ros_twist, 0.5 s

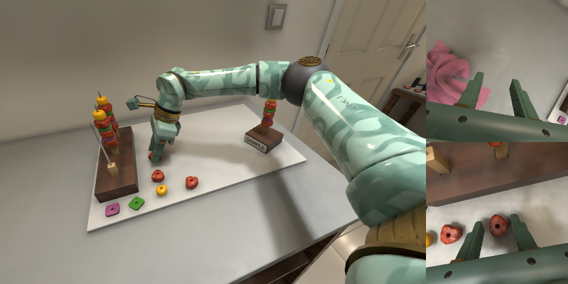R 616 -157 39, 12 41 -91, 96 -28 0, 44. L 598 325 250, 43 3 -90, 8 -100 1, 44. Base. Head -37 39. Camera 189 -52 402, 62 -47 -62, -61 -80 0

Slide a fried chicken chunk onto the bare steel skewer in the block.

right_twist: {linear: {x: 0.001, y: 0.000, z: -0.014}, angular: {x: 0.00, y: 0.00, z: 0.00}}
right_gripper: {position: 0.044}
left_twist: {linear: {x: 0.000, y: 0.000, z: 0.000}, angular: {x: 0.00, y: 0.00, z: 0.00}}
left_gripper: {position: 0.044}
cmd_vel: {linear: {x: 0.000, y: 0.000}, angular: {z: 0.000}}
head: {pan: 0.00, tilt: 0.00}
